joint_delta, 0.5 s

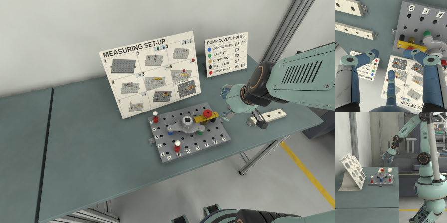R joints 24 -15 140 15 18 -107, 337 -145 175, 46 -17 -87, 34 94 -1, 60, tips 0 -38 147, 33 19 146, -33 19 147. Torso joints 262. Base. Head -18 52. Camera 45 187 624, 59 -19 -79, -31 -95 0

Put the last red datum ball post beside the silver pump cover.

R542538477507480450501t500500500i501501500m500500500 B500500500 E501500
